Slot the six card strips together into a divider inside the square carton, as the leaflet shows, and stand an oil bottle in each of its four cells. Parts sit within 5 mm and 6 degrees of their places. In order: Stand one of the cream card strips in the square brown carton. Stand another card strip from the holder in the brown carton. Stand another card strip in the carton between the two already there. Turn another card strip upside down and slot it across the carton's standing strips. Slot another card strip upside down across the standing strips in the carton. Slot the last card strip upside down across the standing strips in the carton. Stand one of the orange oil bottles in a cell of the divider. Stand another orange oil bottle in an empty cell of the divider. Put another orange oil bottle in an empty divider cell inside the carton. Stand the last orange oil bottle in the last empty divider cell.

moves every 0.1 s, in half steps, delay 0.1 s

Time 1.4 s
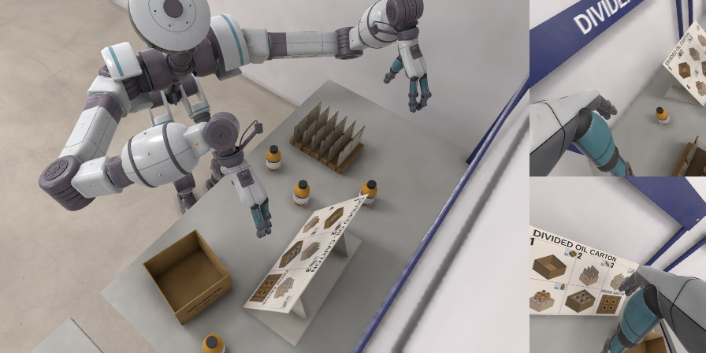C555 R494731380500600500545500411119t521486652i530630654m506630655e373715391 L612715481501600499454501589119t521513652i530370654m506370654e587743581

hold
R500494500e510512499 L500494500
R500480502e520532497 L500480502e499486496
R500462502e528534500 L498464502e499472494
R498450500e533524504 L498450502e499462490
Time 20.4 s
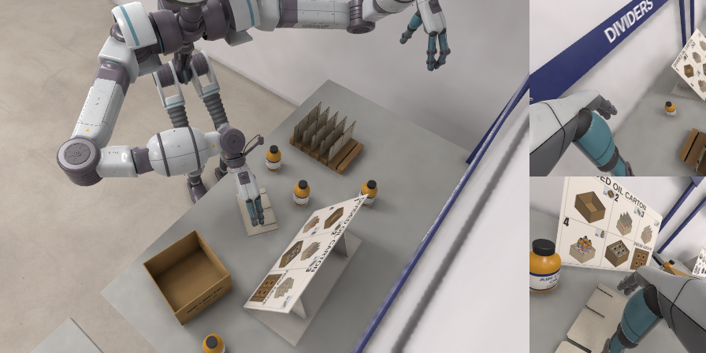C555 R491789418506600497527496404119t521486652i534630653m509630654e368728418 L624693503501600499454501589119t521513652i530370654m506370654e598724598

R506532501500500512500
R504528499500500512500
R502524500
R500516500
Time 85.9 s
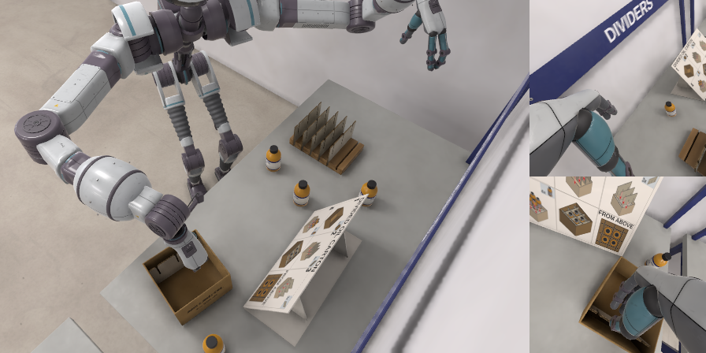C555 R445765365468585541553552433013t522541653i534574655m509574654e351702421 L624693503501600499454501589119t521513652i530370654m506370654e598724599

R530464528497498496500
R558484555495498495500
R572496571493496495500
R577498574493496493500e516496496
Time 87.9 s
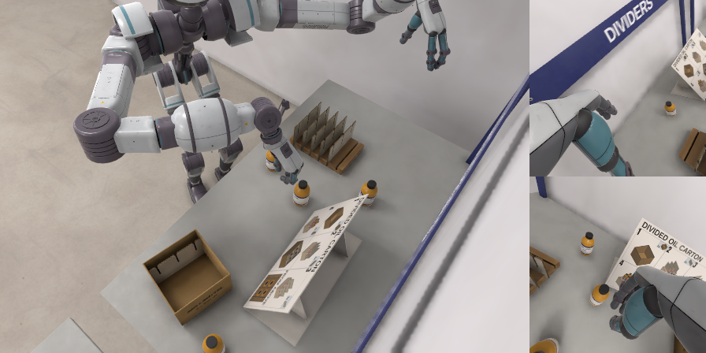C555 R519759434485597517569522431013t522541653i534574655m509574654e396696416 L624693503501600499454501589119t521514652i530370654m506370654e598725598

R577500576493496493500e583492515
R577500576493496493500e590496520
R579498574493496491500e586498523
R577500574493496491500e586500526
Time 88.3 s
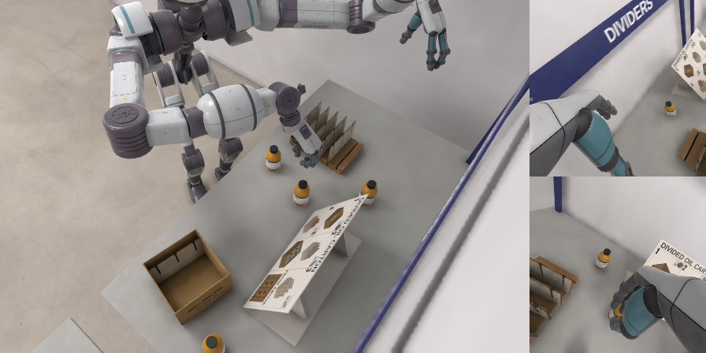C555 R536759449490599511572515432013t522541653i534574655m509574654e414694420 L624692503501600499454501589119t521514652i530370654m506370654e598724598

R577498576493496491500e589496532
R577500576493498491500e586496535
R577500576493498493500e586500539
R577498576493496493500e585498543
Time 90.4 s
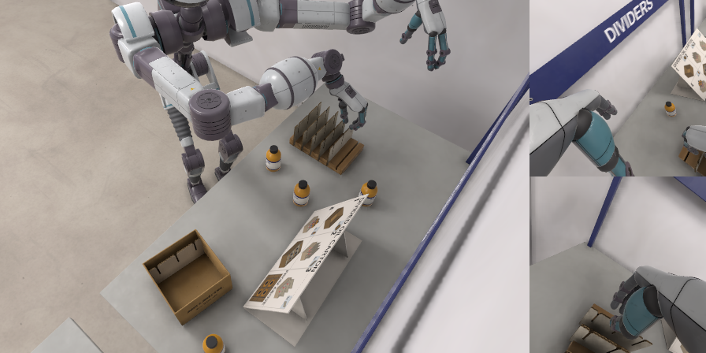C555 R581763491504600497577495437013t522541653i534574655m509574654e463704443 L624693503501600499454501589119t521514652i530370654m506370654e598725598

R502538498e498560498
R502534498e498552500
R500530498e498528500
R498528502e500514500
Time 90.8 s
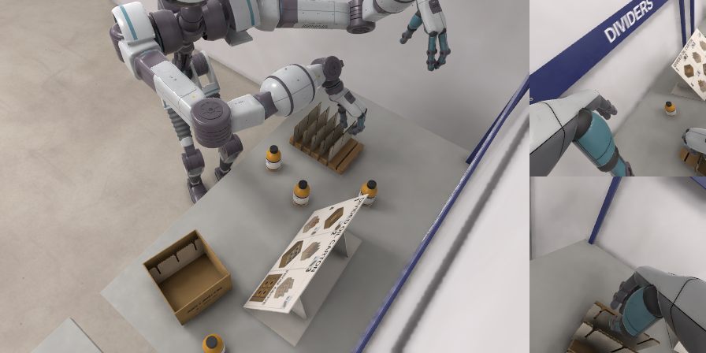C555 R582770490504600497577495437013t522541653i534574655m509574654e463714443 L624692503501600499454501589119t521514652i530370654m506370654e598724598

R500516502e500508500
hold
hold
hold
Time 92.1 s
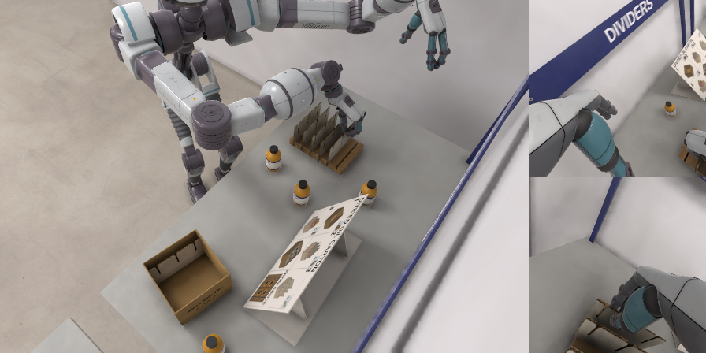C555 R582773490504600497577495437001t522546654i534567655m509568654e463716443 L624693503501600499454501589119t521514652i530370654m506370654e598724598

Rt502514495
Ri498493497m499495498
Rm499495498
Rt501512496
hold
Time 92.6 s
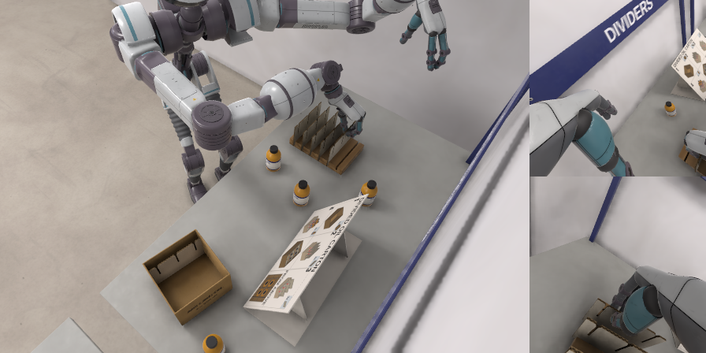C555 R582773490504600497577495437000t522548652i533567654m509568654e463716443 L624693503501600499454501589119t521514652i530370654m506370654e598724598

hold
Rt502512497
hold
Rt503512496
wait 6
R498484500
R498466500
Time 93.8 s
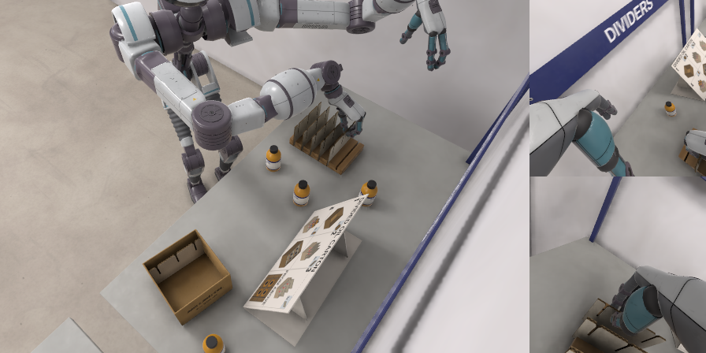C555 R582773490504600497577495437000t522548653i533567654m509568654e463716443 L624693503501600499454501589119t521514652i530370654m506370654e598724598

R500450500
R500446500e500466500
R500448500
R500458500
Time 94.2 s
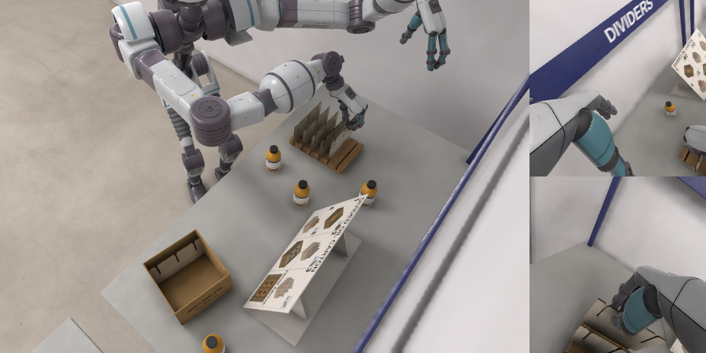C555 R582763490504600497577495437000t522548653i533567654m509568654e463711443 L624692503501600499454501589119t521514652i530370654m506370654e598724598

R500478500
hold
hold
hold
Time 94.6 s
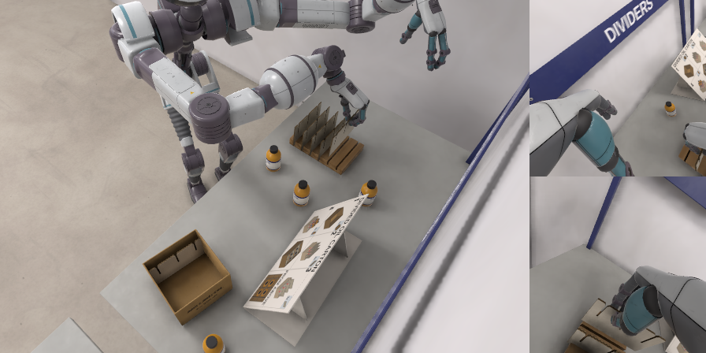C555 R582758490504600497577495437000t522548653i533567654m509568654e463708443 L624693503501600499454501589119t521514652i530370654m506370654e598724599

hold
R500476500
R500450500
R500422500e498432502
R495410495498500500500e490404501
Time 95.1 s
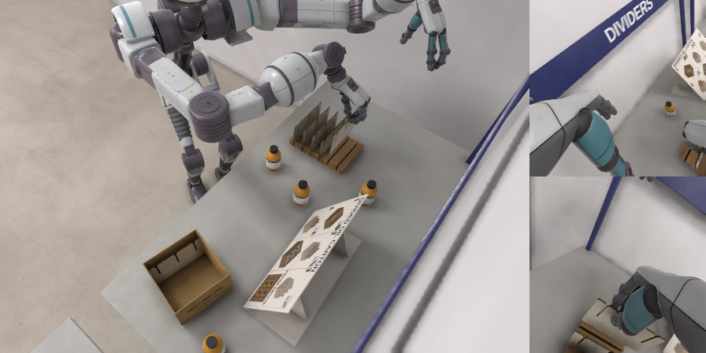C555 R582753490504600497577495437000t522548653i533567654m509568654e463706443 L624693503500600499454501589119t521514652i530370654m506370654e598724599

R474416473496500499500e468420484
R452438448495500497500e442454463
R435470426e424484448
R428490417498500498500e413502441
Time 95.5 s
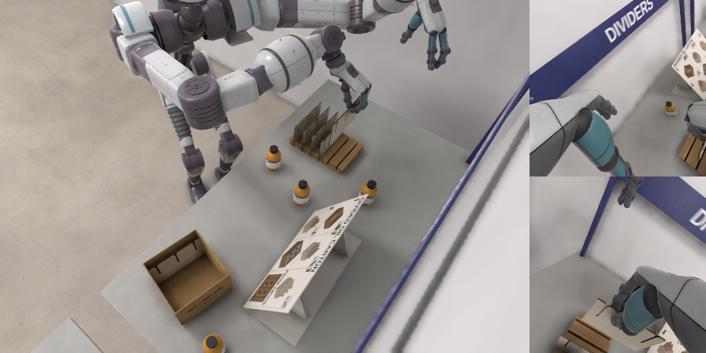C555 R577737485505600494577492437000t522548653i533567654m509568654e456690440 L624693504500600499454501589119t521514652i530370654m506370654e598724598

R426500415498500498500e410508444
R426500417496500499500e406504448
R424500418496500499500e403504453
R424500418496500499500e401514457
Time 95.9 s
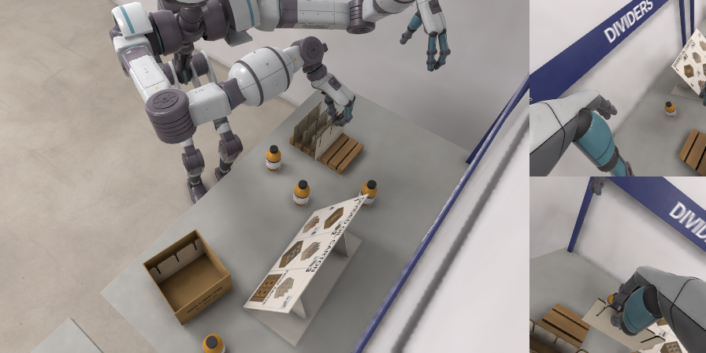C555 R561735467508599492577489437000t522548653i533567654m509568654e437691428 L624693503500600499454501589119t521514652i530370654m506370654e598724598

R424500416e404532461
R426502415498500498500e403528467
R426504415496502499500e401516473
R426500417496502499500e400506479
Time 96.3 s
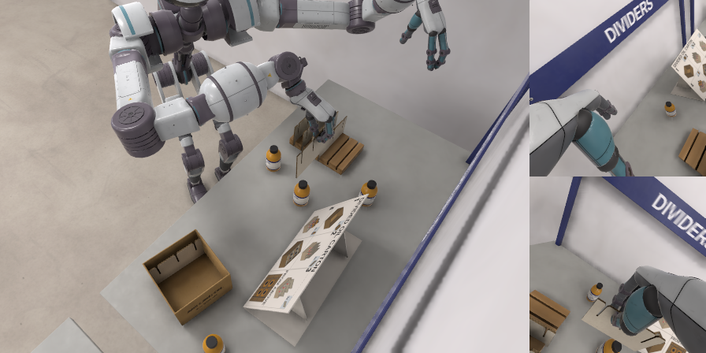C555 R544735450509599490577486438000t522548653i533567654m509568654e415696420 L624693503500600499454501589119t521514652i530370654m506370654e598725598

R424500420496500499500e395512482
R426500417496500499500e397510488
R426502415496500499500e400510494
R426500415e401512497
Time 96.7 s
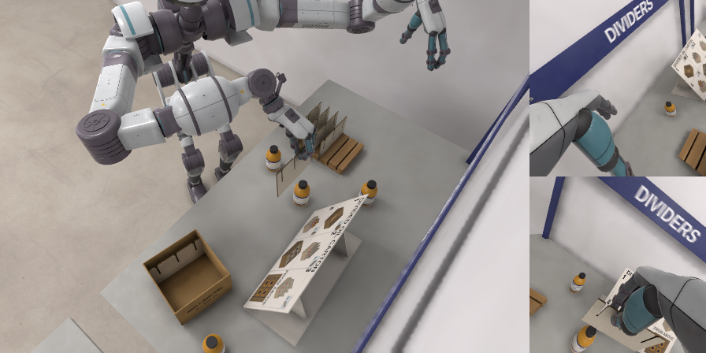C555 R526735430511598486576482438000t522548653i533567654m509568654e388698416 L624693503500600499454501589119t521514652i530370654m506370654e598724598

R424500418498500498500e397512502
R424500418496500499500
R426500417496502499500
R426500415497502496500e411512514
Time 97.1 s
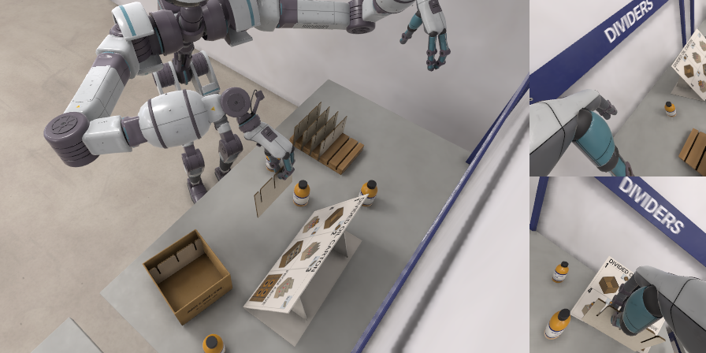C555 R512735414513598484576480438000t522548653i533567654m509568654e371700417 L624693503500600499454501589119t521514652i530370654m506370654e598725598

R426500415497500496500e412508518
R424500416496500499500e414512520
R424500418496500499500e420514521
R426502417495500497500e427510524 Le500504500
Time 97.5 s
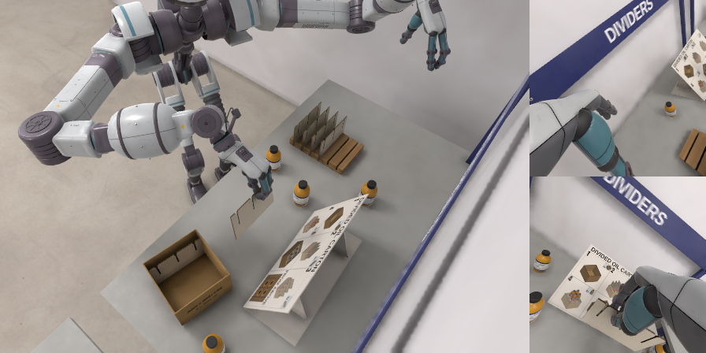C555 R496735396515597481575477439000t522548652i533567654m509568654e353703420 L624692503501600499454501589119t521514652i530370654m506370654e598724599

R426500417e429506526
R426498417495502497500e439508525
R424504418496502499500e443510524
R426502415496500499500e449506523
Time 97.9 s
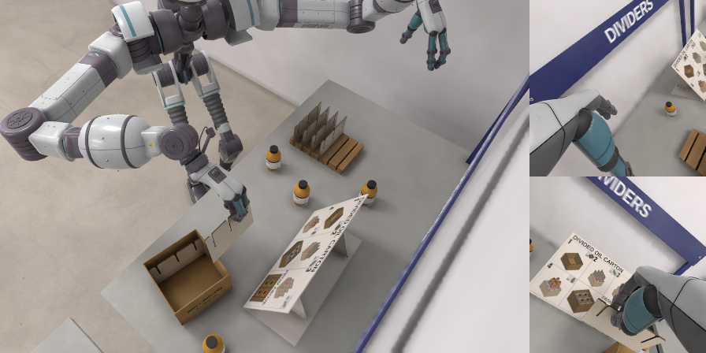C555 R479735378517596478575473439000t522548652i533567654m509568654e338705425 L624692503501600499454501589119t521514652i530370654m506370654e598724598

R426498415495500497500e451504525
R426504419
R431510425495500497500
R443522437
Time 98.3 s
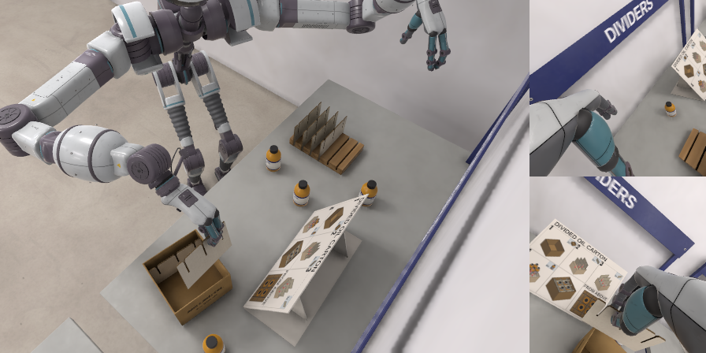C555 R463735360518595476574471440000t522548652i533567654m509568654e328706430 L624692503501600499454501589119t521514652i530370654m506370654e598724599

R467532462
R490536487498502498500
R500526500
R502508502
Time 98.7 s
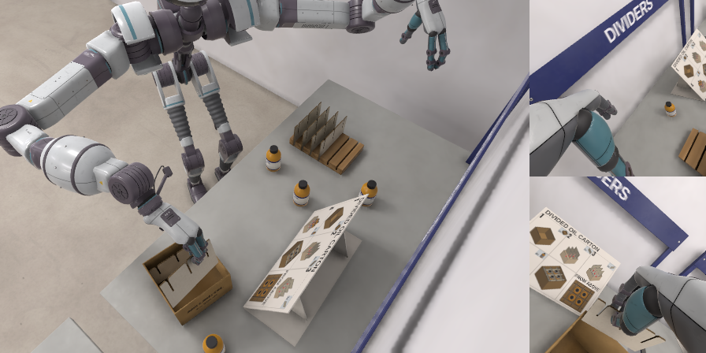C555 R455741351520595474574468440000t522548652i533567654m509568654e324710433 L624693503501600499454501589119t521514652i530370654m506370654e598724599

hold
hold
hold
R496510503502498500500
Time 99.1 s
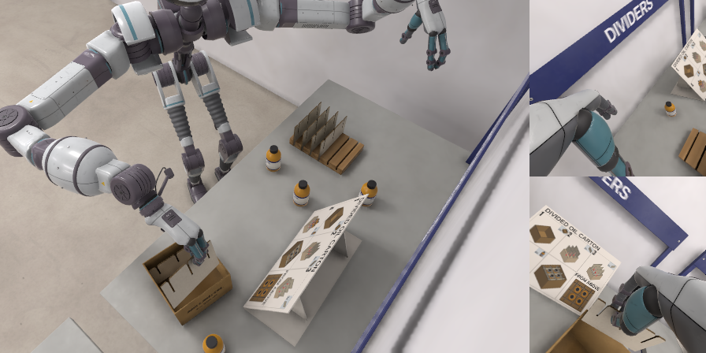C555 R455742351520594474573468440000t522548652i533567654m509568654e324711433 L624693503501600499454501589119t521514652i530370654m506370654e598724599

R495520505504498497500e491500505
R495528505
R498530502
R500532498500504498500
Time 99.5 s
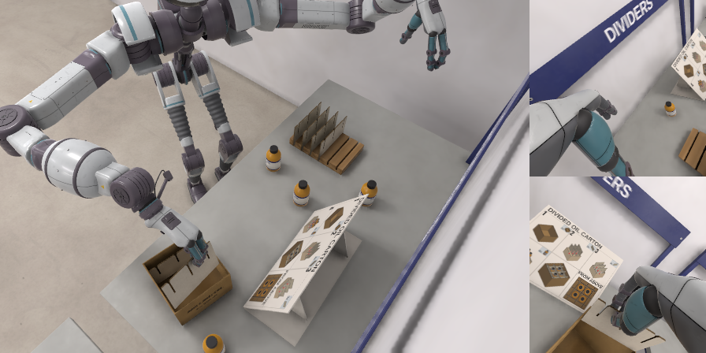C555 R455747352521595475574468440000t522548652i533567654m509568654e322711434 L624693503500600499454501589119t521514652i530370654m506370654e598725598

R502536498502510498500
R504538497502514498500
R504540497502518498500
R504540497503518495500
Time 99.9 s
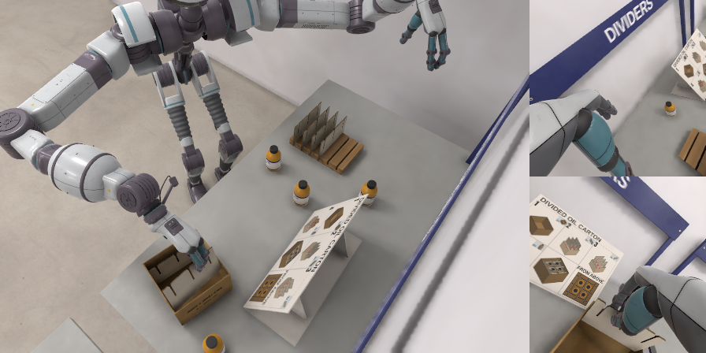C555 R455755352520595475568468434000t522548652i533567654m509568654e323714433 L624693503501600499454501589119t521514652i530370654m506370654e598724598

R506540497503518495500e506516497
R504544497502514498500e506514497
R502548500500510498500e508516497
R500546500500506500500e504520499
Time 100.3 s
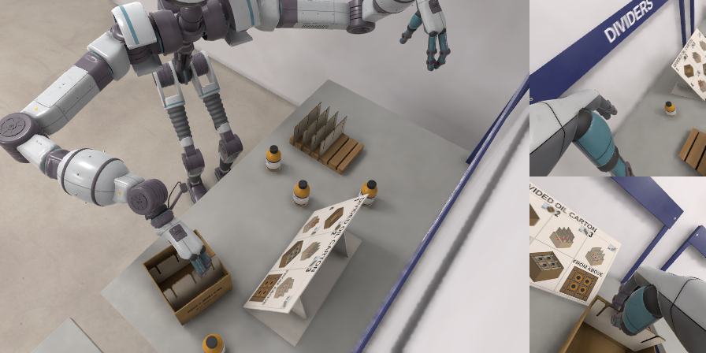C555 R456764351520595474559468426000t522548652i533567654m509568654e324718433 L624693503501600499454501589119t521514652i530370654m506370654e598725598

R500538500500502500500e504516499
R500524500
hold
R500500500
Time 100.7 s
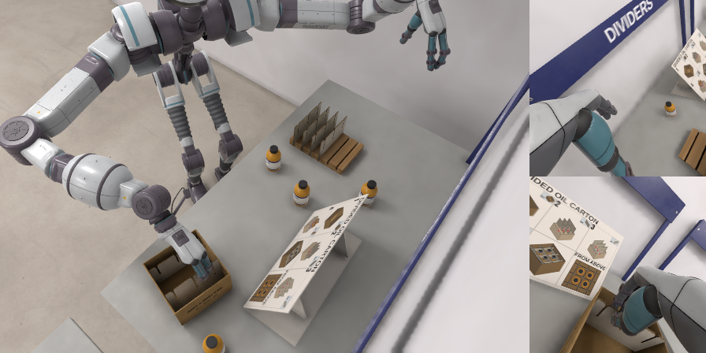C555 R456771351520595474558467425000t522548652i533567654m509568654e325721433 L624693503501600499454501589119t521514652i530370654m506370654e598725598

hold
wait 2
R500508498
R500518498498502500500
R500522498
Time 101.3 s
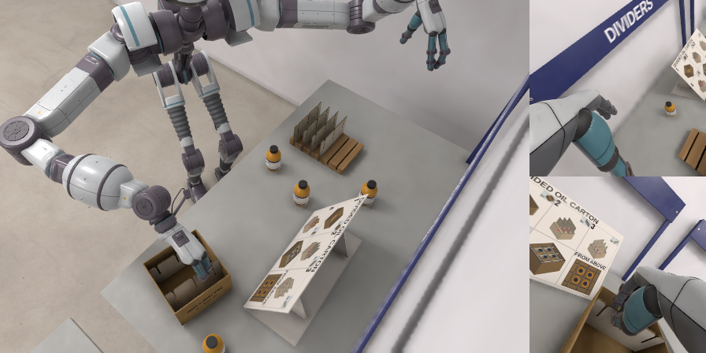C555 R456772351520595474558467425000t522548652i533567654m509568654e325721433 L624693503501600499454501589119t521514652i530370654m506370654e598725598

R500518500
R500512500
R500510500
R500508500
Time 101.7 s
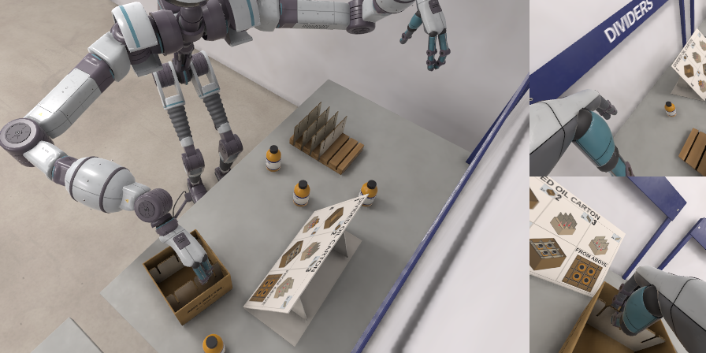C555 R456775351519594473557467425000t522548652i533567654m509568654e325723433 L624693503501600499454501589119t521514652i530370654m506370654e598725598

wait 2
Rt502509497i499495498m500496498
Rt501503499i500498499m500499499
Rt500499500i500501500m500501500
hold
Rt500499500i500501500m500501500
Rt500499500i500501500m500501500
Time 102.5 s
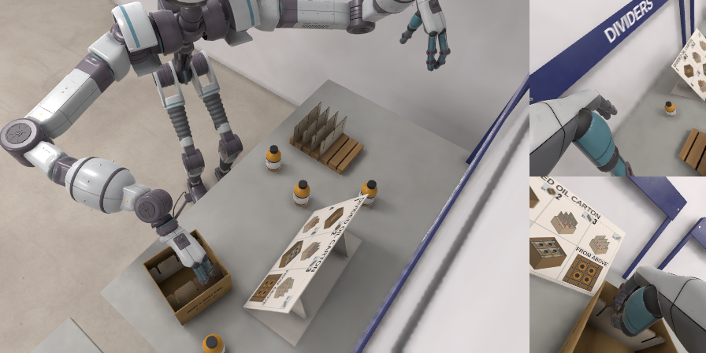C555 R456776351519594473557467425003t522546653i533569655m509569654e325724433 L624693503501600499454501589119t521514652i530370654m506370654e598725598

Rt500497500i500503500m500503500
Rt500494500i500507500m500506500
hold
Rt500497500
hold
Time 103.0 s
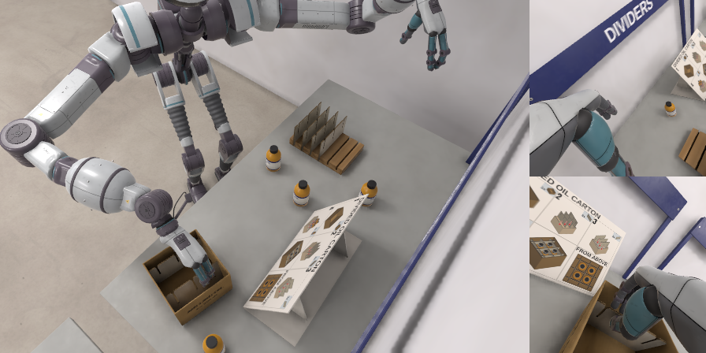C555 R456776351519594473557467425015t521540653i533576655m509575654e325724433 L624693503501600499454501589119t521514652i530370654m506370654e598725598

Rm500501500
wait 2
R502498500495500495500
R502498500488500489500
R500500498482500486500
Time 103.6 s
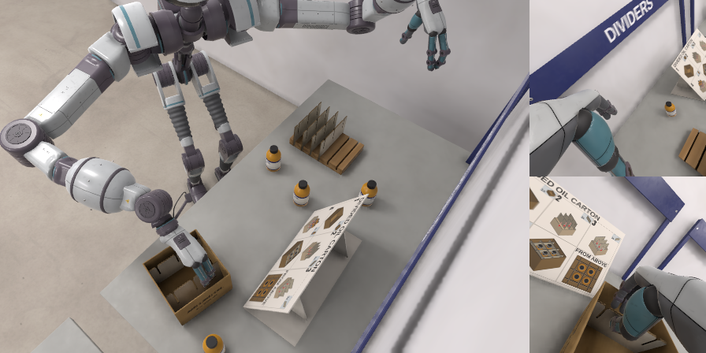C555 R456776350522593471556464426015t521540653i533576655m509576654e325724433 L624693503500600499454501589119t521514652i530370654m506370654e598725598

R500500498479498483500
R500500498477498481500
R502500498477498481500
R502502500477498483500e487544520
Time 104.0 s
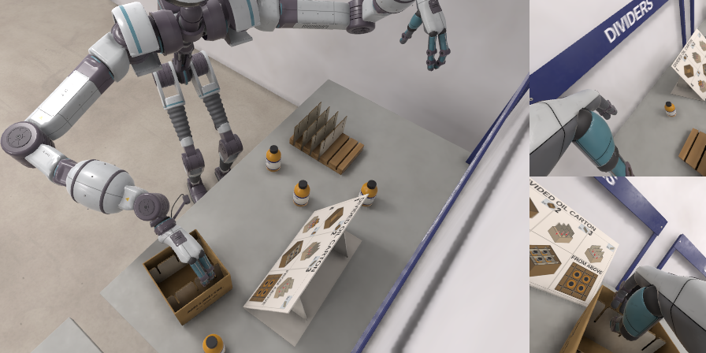C555 R457775349533585458552447433015t521540653i533576655m509576654e321731437 L624693503500600499454501589119t521514652i530370654m506370654e598725598

R502502500480500485500
R502500498486500488500
R503500494491500493500
R507498491495500497500
